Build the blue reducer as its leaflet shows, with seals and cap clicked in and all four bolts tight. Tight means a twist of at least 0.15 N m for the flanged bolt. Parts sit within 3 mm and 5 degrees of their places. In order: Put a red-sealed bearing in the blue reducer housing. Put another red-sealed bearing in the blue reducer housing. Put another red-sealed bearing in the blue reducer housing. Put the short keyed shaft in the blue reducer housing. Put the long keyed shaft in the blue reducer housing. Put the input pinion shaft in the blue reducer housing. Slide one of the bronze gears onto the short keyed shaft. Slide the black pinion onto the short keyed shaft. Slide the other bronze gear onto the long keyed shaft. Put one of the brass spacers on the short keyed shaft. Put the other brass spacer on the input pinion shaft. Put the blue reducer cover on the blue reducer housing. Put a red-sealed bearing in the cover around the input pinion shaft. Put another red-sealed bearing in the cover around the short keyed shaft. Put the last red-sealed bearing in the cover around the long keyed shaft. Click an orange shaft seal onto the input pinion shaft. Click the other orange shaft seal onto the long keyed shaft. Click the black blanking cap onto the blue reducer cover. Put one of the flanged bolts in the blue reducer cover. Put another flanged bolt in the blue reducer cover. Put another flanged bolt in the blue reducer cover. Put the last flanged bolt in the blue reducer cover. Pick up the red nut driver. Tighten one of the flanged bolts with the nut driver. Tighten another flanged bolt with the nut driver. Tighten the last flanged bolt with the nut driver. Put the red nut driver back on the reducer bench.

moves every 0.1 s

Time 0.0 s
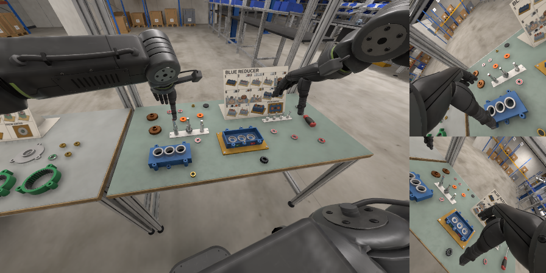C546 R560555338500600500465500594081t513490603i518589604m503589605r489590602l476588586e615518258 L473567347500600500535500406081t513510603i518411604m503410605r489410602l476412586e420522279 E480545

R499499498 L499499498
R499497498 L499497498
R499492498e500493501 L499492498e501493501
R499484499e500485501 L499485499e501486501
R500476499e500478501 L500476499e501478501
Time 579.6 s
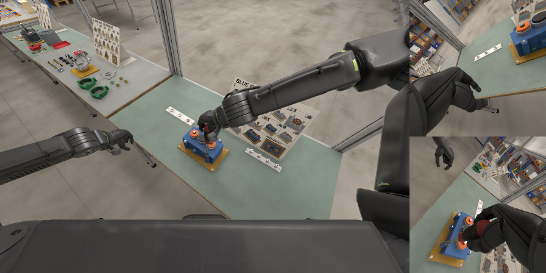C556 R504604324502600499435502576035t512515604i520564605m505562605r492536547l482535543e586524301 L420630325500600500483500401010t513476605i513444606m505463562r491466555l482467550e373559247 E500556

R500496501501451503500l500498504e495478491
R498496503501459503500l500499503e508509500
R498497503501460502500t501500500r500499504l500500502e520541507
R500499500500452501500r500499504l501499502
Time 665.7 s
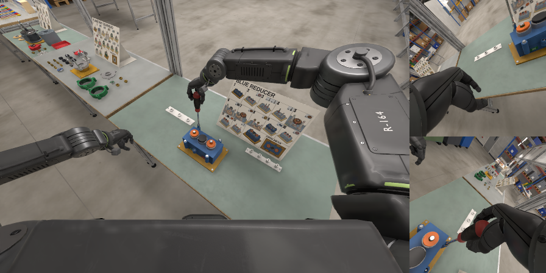C556 R493603367502600500415502553037t512514604i520564606m505564605r492533554l482532548e571545312 L420629325500600500483500401010t513476605i513444606m505463562r491466555l482467550e373558247 E500556

R501499499500432503500i500499500r500501502l500501502
R501499498500443503500t500506500i500494500m500495500e461527505
R500499497500461503500t500510500
R500499497500479502500t500504500i499494500m500495500
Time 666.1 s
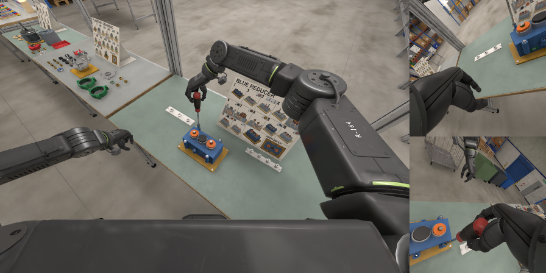C556 R493603367500600500400500491029t512519604i520560606m505561605r492534556l482533550e562556313 L420630325500600500483500401010t513476605i513444606m505463562r491466555l482467550e373558246 E500556

R501499497500489501500t500498500i499499500m500495500
R502499498500509500500t500499500i499497499m500498500
R502500499500534499500t501512498i500494499m500497499r500500498l500500499e530487497
R502499499500554499500t502522494i499489497m500493497l500500498
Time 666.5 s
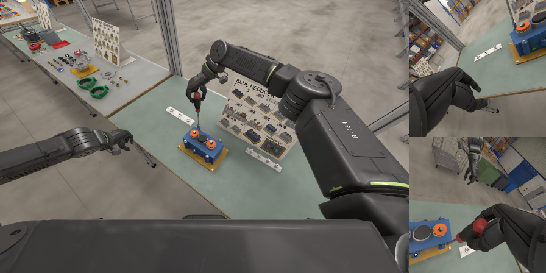C556 R493603367500600500400500495026t512519604i520558605m505557605r492534556l482533550e563555314 L421630325500600500483500401010t513476605i513444606m505463562r491466555l482467550e373558246 E500556

R502499498500563500500t503527491i498485496m500490496r500500497l501500498
R501499496500565502500t504524492i498484495l501500498
R500499496501563502500t504525492i498483495m499489496r500500498l501500498
R500499497501562502500t505525491r500500498l500500498e488463497
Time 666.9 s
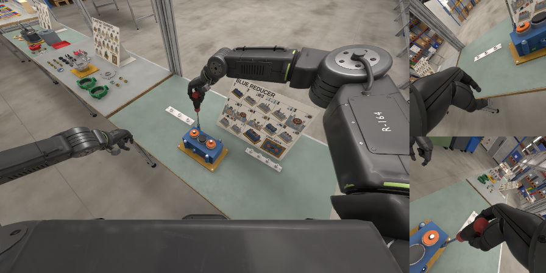C556 R493603367502600499421502562022t511521604i521557605m506555604r492534553l483533547e570541312 L420629325500600500483500401010t513476605i513444606m505463562r491466555l482467550e372558247 E500556

R501499498501565501500m499490496r500500498l500500498
R501499499501569501500t505524492i497486496m500491497r500500498l500500498
R501499500502573501500t505522493m500492497r500500498e453490503
R501499500503572500500t505521493i498487496m500493497r500500498l500501498e445493501
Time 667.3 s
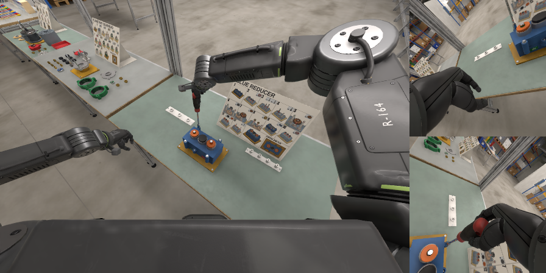C556 R493603367500600498474502597022t511521604i520557606m505555604r492534550l482533545e562534312 L420630325500600500483500401010t513476605i513444606m505463562r491466555l482467550e373558247 E500556

R500498499503554499500t505520494r500500498
Rt504519494r500501498
R501499498i498488497m499494498l500501499
Rt504518495
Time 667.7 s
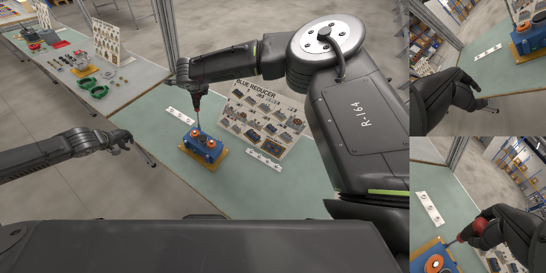C556 R493603367499600500530500595023t512521604i520557606m505555604r492534548l482534543e551533312 L421630325500600500483500401010t513476605i513444606m505463562r491466555l482467550e373559247 E500556

R503499499500501500500m500494498r499501499
Ri498487496
Rt503517495i498488496m500495498
R500499499500499500500t501508498i499495499m500498499
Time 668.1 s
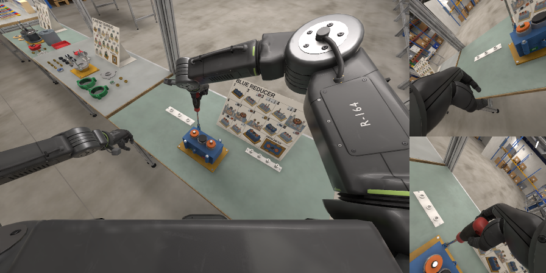C556 R493603367500600500531500595023t512521604i520558606m505555604r491535547l482535543e550533312 L421630325500600500483500401010t513476605i513444606m505463562r491466555l482467550e373558247 E500556

R501499499500497500500t499500500i500501500m499500500r501500500
R501499499500495500500t500499500i500501500m500501500
R502499498500494500500t500499500i500502500m500502500e502496499
R502500498500480500500t500498500i500502500m500502500
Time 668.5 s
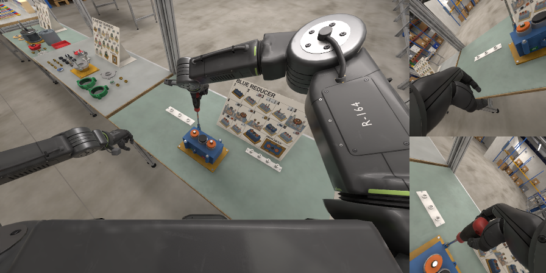C556 R493603367500600500528500596026t512519604i520560606m505557605r492535547l482535543e551533312 L421630325500600500483500401010t513476605i513444606m505463562r491466555l482467550e373558247 E500556

R501500499500461500500t500496500i500504500m500504500e534507501
R502500499500444500500t500495500i500504500m500506500r500499504l500499503
R502499499500435501500r499499503
R503499498500432501500r499499506l500500504
